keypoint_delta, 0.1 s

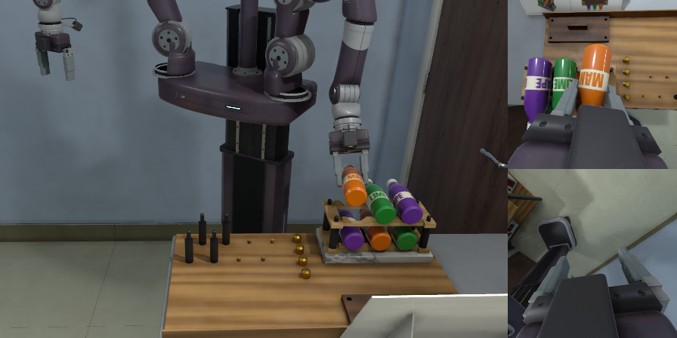R -585 435 1494, 0 100 0, -89 0 46, 94. L 261 557 1077, 8 80 -59, -99 15 6, 51. Base. Camera 752, 2 44 90, 100 -4 0

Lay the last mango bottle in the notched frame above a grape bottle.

R500500500 L502510501512499499494510514 B500500500
